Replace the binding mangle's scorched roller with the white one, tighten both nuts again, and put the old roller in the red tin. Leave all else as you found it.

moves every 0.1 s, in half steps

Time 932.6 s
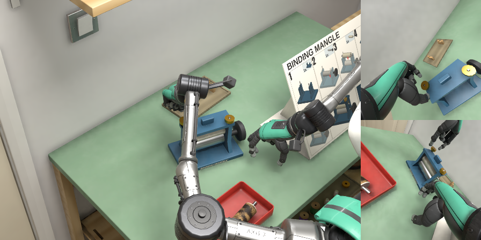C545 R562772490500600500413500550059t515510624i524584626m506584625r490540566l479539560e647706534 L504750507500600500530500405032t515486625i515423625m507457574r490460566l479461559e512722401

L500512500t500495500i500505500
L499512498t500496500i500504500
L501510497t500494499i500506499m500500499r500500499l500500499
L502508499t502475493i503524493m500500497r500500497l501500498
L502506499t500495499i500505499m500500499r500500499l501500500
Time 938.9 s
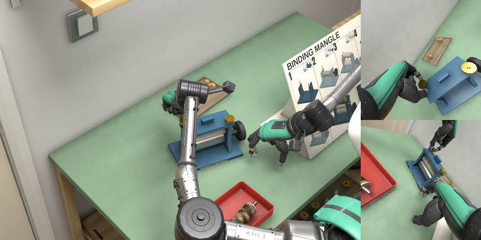C545 R562772490500600500413500550059t515510624i524584626m506584625r490540566l479539560e647706534 L504753507500600500530500405015t516474624i515433625m507456570r490460563l478460557e512724401

Lt500486498i501514498
Lt498488497i502512497
Lt497489497
Lt497488497i504512497
Lt496487497i505513496
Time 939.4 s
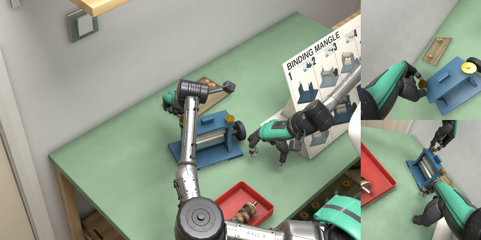C545 R562772490500600500413500550059t515510624i524584626m506584625r490540566l479539560e647706534 L504753507500600500530500405011t514472624i517436626m507456570r490460563l478460557e512724401

Lt496486497i505513496
Lt496485497i504514496
Lt497484498i502514497
Lt499484498i500514497
Li499514496
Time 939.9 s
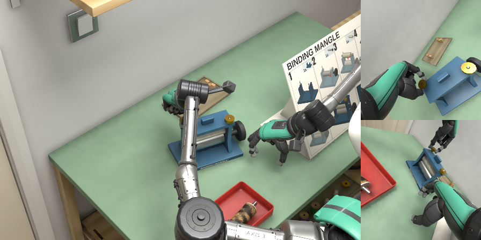C545 R562771490500600500413500550059t515510624i524584626m506584625r490540566l479539560e647706534 L504753507500600500530500405006t504468625i526439626m507456570r490460563l478460557e512724401

Lt496498500i503501500
Lt495501500i505499500
Lt496503500i503497500
Lt502506500i498494500
Lt510508500i490492500
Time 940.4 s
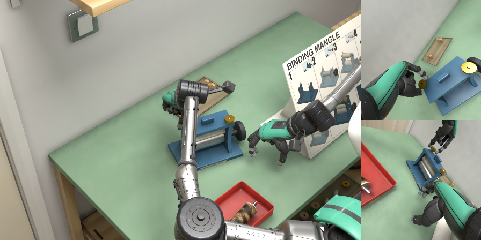C545 R562772490500600500413500550059t515510624i524584626m506584625r490540566l479539560e647706534 L504753507500600500530500405007t498469625i531438626m507456570r490460563l478460557e512724401

Lt516508500i485493500
Lt515504499i487497499
Lt509498499i493503499
Lt504490498i499509498
Lt501486498i502514498
